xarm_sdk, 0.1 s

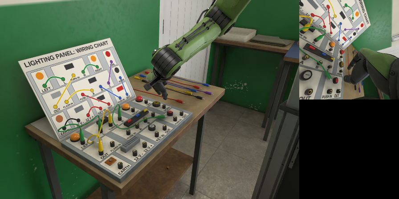R 167 -458 948, -45 -1 -89, -16 -98 9, 11, tips 15 28 125, 15 65 125, 6 44 74, -10 41 66. Camera 703 93 1332, -58 -67 -47, -76 65 1
arm.set_servo_cartesian([166.5, -458.4, 948.0, 174.4, 26.2, -11.5])
arm.set_gripper_position(101)
arm.move_thumb(15.0, 28.1, 124.7)
arm.move_index(15.4, 65.2, 125.2)
arm.move_middle(6.4, 43.8, 73.8)
arm.move_ring(-10.2, 40.6, 65.7)

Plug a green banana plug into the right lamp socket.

arm.set_servo_cartesian([166.4, -458.7, 943.9, 174.3, 26.2, -11.4])
arm.set_gripper_position(104)
arm.move_thumb(15.7, 27.8, 124.7)
arm.move_index(15.4, 65.0, 125.2)
arm.move_middle(6.4, 43.9, 74.0)
arm.move_ring(-10.3, 40.2, 65.5)
